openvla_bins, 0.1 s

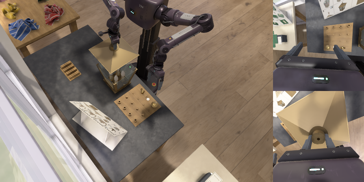R -162 -327 1608, -6 47 88, -37 -83 41, 44. L 120 -49 1548, -15 82 55, -55 -54 64, 110. Base. Camera 1725, 7 -47 -88

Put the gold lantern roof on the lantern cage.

132 138 135 128 128 128 78 128 128 128 128 128 128 255 128 128 128
